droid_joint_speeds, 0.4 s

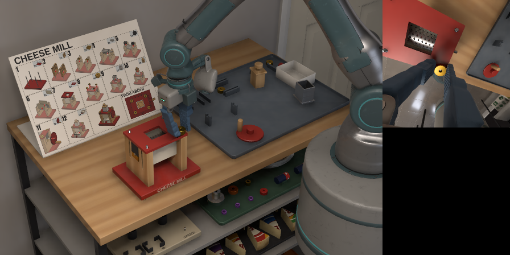R joints -43 28 114 -8 41 -140, 398 308 156, 2 -10 -99, 16 -98 10, 24. Torso joints 269. Base. Camera -759 1073 1165, 67 -46 -59, -56 -83 1

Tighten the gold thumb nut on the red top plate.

[0.01, 0.02, -0.03, 0.06, 0.06, 0.59, 1.00, 0.000, 0.000, 0.000, 0.000]
